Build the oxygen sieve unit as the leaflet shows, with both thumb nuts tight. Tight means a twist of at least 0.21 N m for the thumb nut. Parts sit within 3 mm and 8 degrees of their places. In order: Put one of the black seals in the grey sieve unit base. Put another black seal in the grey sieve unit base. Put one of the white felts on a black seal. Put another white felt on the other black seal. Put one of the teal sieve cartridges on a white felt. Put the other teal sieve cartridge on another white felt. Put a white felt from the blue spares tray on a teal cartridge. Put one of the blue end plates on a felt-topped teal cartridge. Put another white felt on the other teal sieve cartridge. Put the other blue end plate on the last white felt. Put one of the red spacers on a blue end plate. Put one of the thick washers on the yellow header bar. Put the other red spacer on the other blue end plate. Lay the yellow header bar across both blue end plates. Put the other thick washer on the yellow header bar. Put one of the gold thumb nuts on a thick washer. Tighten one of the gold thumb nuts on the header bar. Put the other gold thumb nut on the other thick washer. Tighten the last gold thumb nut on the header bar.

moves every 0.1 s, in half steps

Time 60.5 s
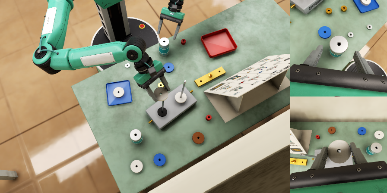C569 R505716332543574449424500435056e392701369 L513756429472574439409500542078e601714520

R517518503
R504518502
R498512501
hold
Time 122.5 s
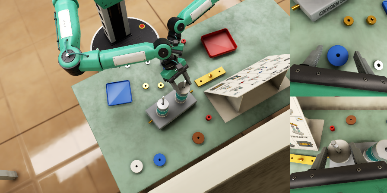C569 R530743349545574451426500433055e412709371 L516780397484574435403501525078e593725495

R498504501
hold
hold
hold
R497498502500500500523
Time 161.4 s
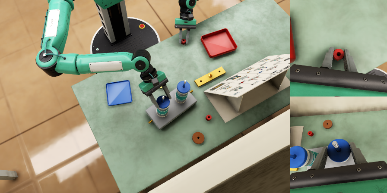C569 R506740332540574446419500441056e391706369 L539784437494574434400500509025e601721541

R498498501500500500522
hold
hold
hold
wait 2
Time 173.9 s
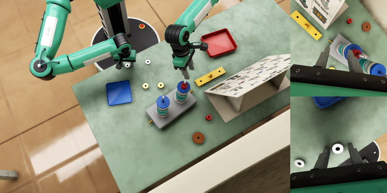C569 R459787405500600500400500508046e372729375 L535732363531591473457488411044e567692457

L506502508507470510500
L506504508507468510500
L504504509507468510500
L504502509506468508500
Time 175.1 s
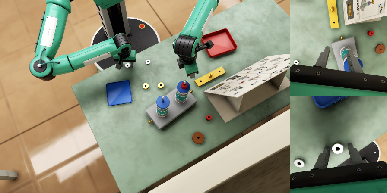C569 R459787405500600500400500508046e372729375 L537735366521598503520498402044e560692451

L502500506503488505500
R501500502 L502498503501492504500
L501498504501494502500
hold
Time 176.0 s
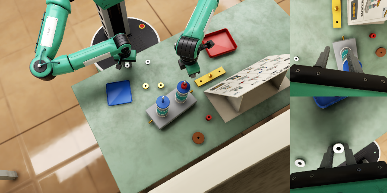C569 R460786405500600500400500508026e372729374 L537735367519598505526500403044e559693451

R500498500498500501474
hold
hold
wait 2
R499490503
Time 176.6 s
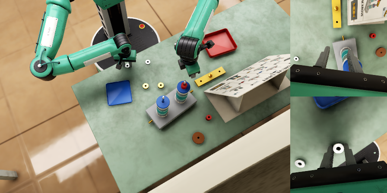C569 R460786404500600500400500508026e372729374 L537735367519598505526500403044e559693451

R499478503
R497468499
R492464496
R477464487
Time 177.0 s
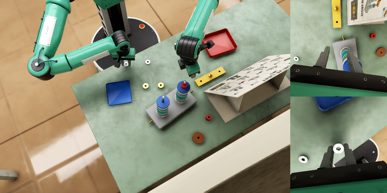C569 R458780403500600500400500508026e371726374 L537735367519598505526500403044e559693451

R459468479
R439480471
R428490464e410476527
R423496461e405474535
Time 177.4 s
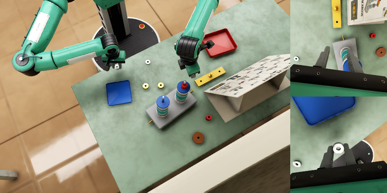C569 R445776397500600500400500508026e357722378 L537735367519598505526500403044e559692451

R421498459500502500500
R427498460
R434496460
R443492466
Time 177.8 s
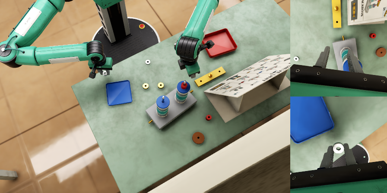C569 R430776388500600500400500508026e339717387 L537735367519598505526500403044e560692451

R450492473
R461494478
R470496481500500500500
R479496487
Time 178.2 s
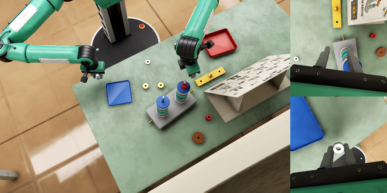C569 R423775383500600500400500508026e330714393 L537735367519598505526500403044e560692451

R487496492
R493496497
hold
hold
hold
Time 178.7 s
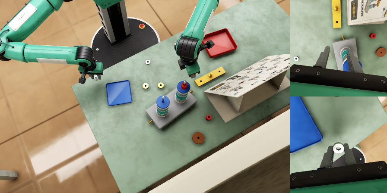C569 R421775382500600500400500508026e328714394 L537735367519598505526500403044e560692451

R502496503 L502494503
R501486502e502488496 L502486503e496496498
R501472502e503474498 L501472504e498482497
R499458503e502462499 L499460503e498466497
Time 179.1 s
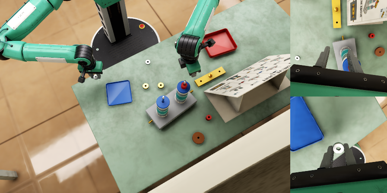C569 R421772382500600500400500508026e329711394 L537732367519598505526500403044e560690451

R501450504e503454498 L499450503e496454498
R499442503e503450498 L499442503e496450498
R501440502e503452498 L499440503e496448498
R501448502e503454498 L501448504e496452498
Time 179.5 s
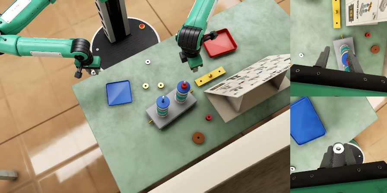C569 R421761382500600500400500508026e328701394 L537721367519598505526500403044e559679451

R501452502e503454498 L502452503e496456498
R501454502e503454498 L501454502e496458498
R499452503e503454498 L499452503e496456498
R499452503e503456498 L499452503e496456498
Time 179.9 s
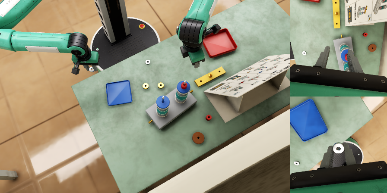C569 R421751382500600500400500508026e328691394 L537711367519598505526500403044e559670451

R499450503e503456498 L501450504e496454498
R502454503e503458498 L501456504e496458498
R502454503e503458498 L502456503e498460497
R501460502e503458498 L501460502e498462497
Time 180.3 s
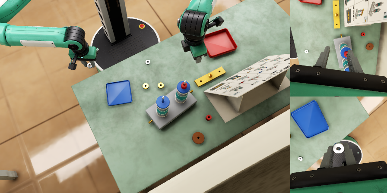C569 R421740382500600500400500508026e329681394 L537700367519598505526500403044e560660451

R499470503e503462498 L499470503e498466497
R499484503e503478498 L501484504
hold
hold
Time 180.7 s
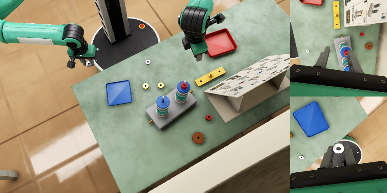C569 R421738382500600500400500508026e329676394 L537698367519598505526500403044e560656451

hold
hold
R501496504
B503500500
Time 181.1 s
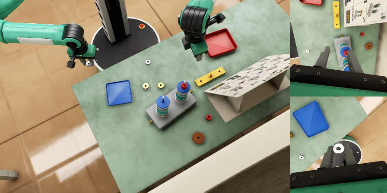C569 R421738382500600500400500508026e328676394 L537698367519598505526500403044e560655451

B512500500
B524500500
B535500500
B544500500
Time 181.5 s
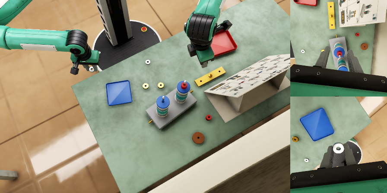C569 R426738372500600500400500508026e333676386 L543698357519598505526500403044e564656443

B549500500
B551500500
B549500500
L497494507 B544500500
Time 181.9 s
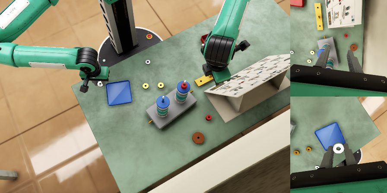C569 R437738354500600500400500508026e343676368 L553698338518598506526501403044e575655425

B537500500
B527500500
B515500500
hold
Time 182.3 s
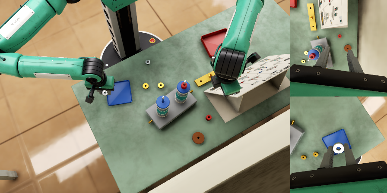C569 R442738345500600500400500508026e349676358 L558698330518598506526501403044e581655415

hold
hold
hold
hold
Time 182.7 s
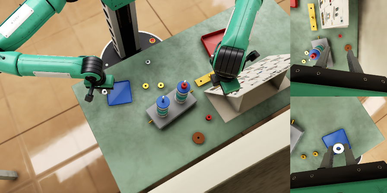C569 R441738346500600500400500508026e349676358 L558697331519598505526500403044e581655415

hold
hold
hold
L502508503
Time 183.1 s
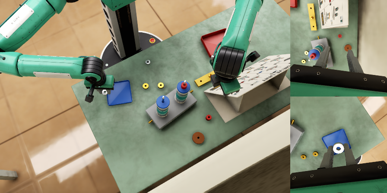C569 R442738346500600500400500508026e349676358 L558698331519598505526500403044e581655415

L503520501
L502536503
L501548504
L501566502
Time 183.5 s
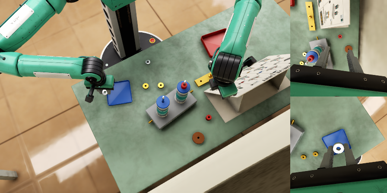C569 R442738346500600500400500508026e349676358 L558705330519598505526501403044e581659415

L505578497
L508586497
L511586498
L510586500
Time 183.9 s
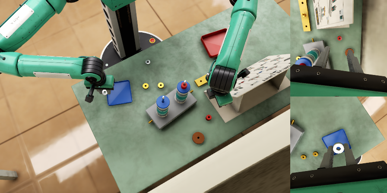C569 R442738346500600500400500508026e349676358 L560725329519598506526501403044e581668414

L507586500
L508588497
L508588494
L507588493
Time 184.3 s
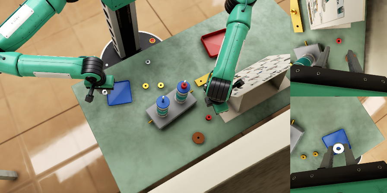C569 R442738346500600500400500508026e349676358 L561742328518598506526501403044e580678414

L504586492
L502584496
L503580501497500499500
L501572502
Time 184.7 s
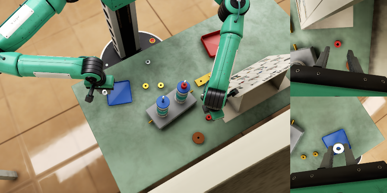C569 R442738346500600500400500508026e349676358 L562762327519598505526500403044e575687412

L499562503
L498548504
L498536504
L498524504
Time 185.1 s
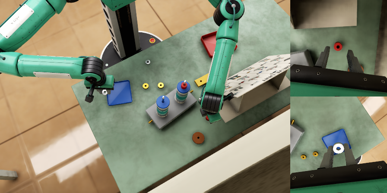C569 R442738346500600500400500508026e349676358 L561772327519598505526500403044e572693412

L499516506
hold
hold
hold
hold
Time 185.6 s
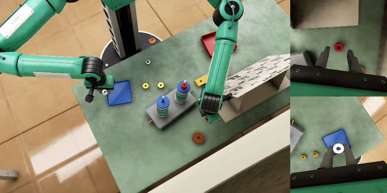C569 R442738346500600500400500508026e349676358 L561774327519598505526500403044e572694412

L501502502
L501510502
L502520503
L503526505
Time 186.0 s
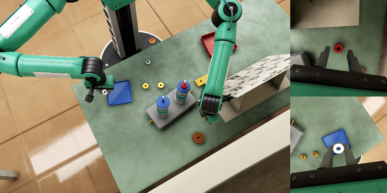C569 R442738346500600500400500508026e349676358 L562777327519598505526500403044e571695412

L505530504500498500500
L504530502
L501526502
L499522503
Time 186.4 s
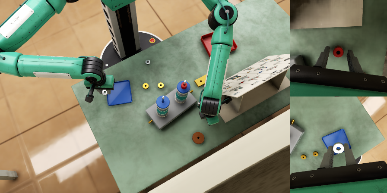C569 R442738346500600500400500508026e349676358 L562783327518598505527500404044e568699411

L501516504
L501508504
hold
hold
hold
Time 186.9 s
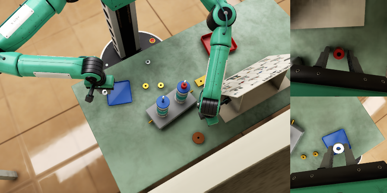C569 R442738346500600500400500508026e349676358 L562785327519598505527500404044e566700411

L499496503498500501468
hold
L501498502
hold
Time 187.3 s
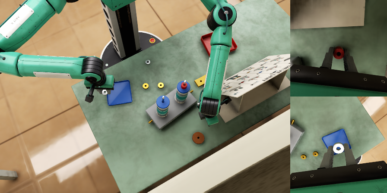C569 R442738346500600500400500508026e349676358 L562785327518598505527500404025e567700412

hold
hold
L501488504
L499476506
L501460504
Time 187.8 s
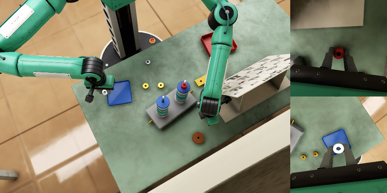C569 R442738346500600500400500508026e349676358 L562784327518598505527500404025e568699412

L498448504
L492430503
L489418502
L488414503501502502500
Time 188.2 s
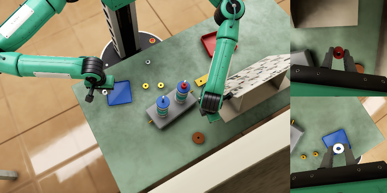C569 R442738346500600500400500508026e349676358 L561770327518598504527499404025e573692412

L484414501
L478412500502502499500
L471412503502504499500
L468412502500506500500
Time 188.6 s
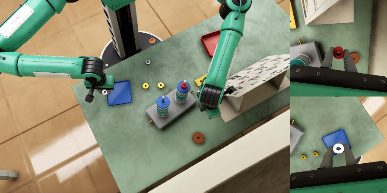C569 R442738346500600500400500508026e349676358 L557754327518598505525500403025e576682412

L471414503500506500500
L467418505501506502500
L460422508501506502500
L452428508500508500500
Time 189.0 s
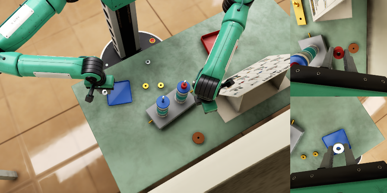C569 R442738346500600500400500508026e349676358 L549734327518598504520500402025e576674411

L446432505500508500500
L443436505500508500500e474476484
L438438505500508500500e470478481
L436440505500508500500
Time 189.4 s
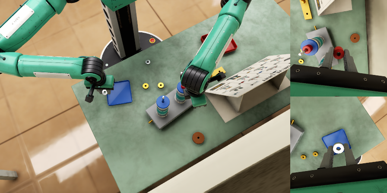C569 R441738346500600500400500508026e349676358 L537721328519598503514500401025e572668408

L431442505500506500500
L429454509500506500500
L429464512500506500500
L431484515500506500500
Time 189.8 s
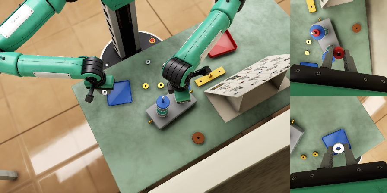C569 R442738346500600500400500508026e349676358 L524712329519598502510500400025e565662405

L433502519500504500500
L437514518500504500500
L446518517
L465522512
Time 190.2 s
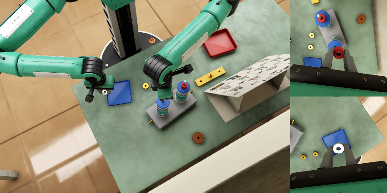C569 R442738346500600500400500508026e350676358 L510713332519598501507500400025e559663402

L481524508499500503500
L493520507
L499514506
L499510503
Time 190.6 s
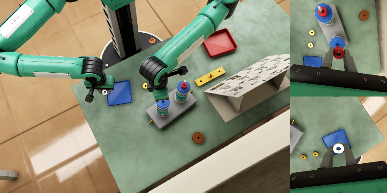C569 R442738346500600500400500508026e350676358 L506718333518598501507500400025e558666402

L499510503
L498508504
L501506504
L501504504
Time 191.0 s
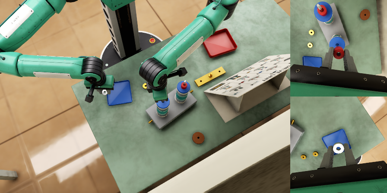C569 R442738346500600500400500508026e349676358 L505720333518598501507500400025e558667402

L501502504
L501500504
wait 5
L499498503
L498500504
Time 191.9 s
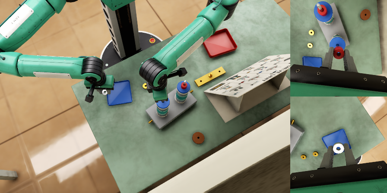C569 R442738346500600500400500508026e350676358 L505721333518598501507500400025e558668402

L499502506
L501504504
L502504503
L501506502
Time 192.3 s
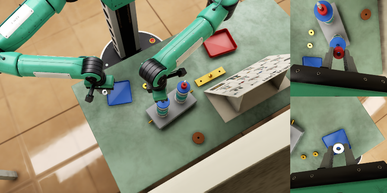C569 R442738346500600500400500508026e350676358 L505722334518598501506500400025e558668402

L499506503
L499504503
L501504504
L501504504
